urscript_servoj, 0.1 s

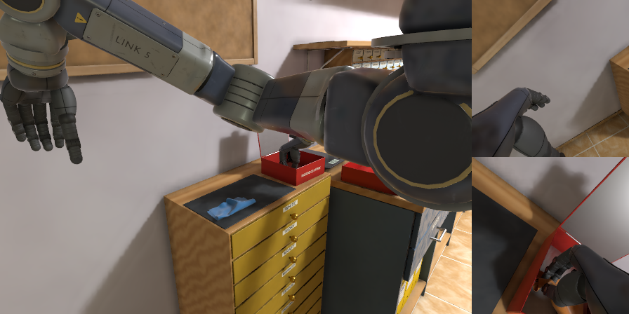R joints 41 37 -41 85 21 -77 9, 582 -296 24, -2 1 -100, 100 -9 -2, 0, tips 15 40 124, 23 54 125, 6 55 125, -10 41 65, -21 39 58. L joints -12 90 60 86 -52 -105 -59, 540 370 285, 0 0 -100, -100 0 0, 96, tips 15 12 123, 21 -106 124, 4 -106 125, -13 -107 122, -28 -104 102. Torso joints 597. Camera 52 466 404, 68 -65 -33, -70 -71 -4
servoj([0.7179, 0.6537, -0.7243, 1.4817, 0.3594, -1.3434, 0.1578]) # right
rq_move(255) # right
set_thumb([0.015, 0.040, 0.124]) # right
set_index([0.023, 0.054, 0.125]) # right
set_middle([0.006, 0.055, 0.125]) # right
set_ring([-0.010, 0.041, 0.065]) # right
set_little([-0.021, 0.039, 0.058]) # right
servoj([-0.2113, 1.5771, 1.0456, 1.5047, -0.8995, -1.8265, -1.0343]) # left
rq_move(0) # left
set_thumb([0.015, 0.012, 0.123]) # left
set_index([0.021, -0.106, 0.124]) # left
set_middle([0.004, -0.106, 0.125]) # left
set_ring([-0.013, -0.107, 0.122]) # left
set_little([-0.028, -0.104, 0.102]) # left
set_torso([0.597])

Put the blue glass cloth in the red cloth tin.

servoj([0.7134, 0.6487, -0.7281, 1.4801, 0.3496, -1.3402, 0.1623]) # right
set_thumb([0.015, 0.041, 0.124]) # right
set_index([0.023, 0.053, 0.125]) # right
set_middle([0.007, 0.055, 0.125]) # right
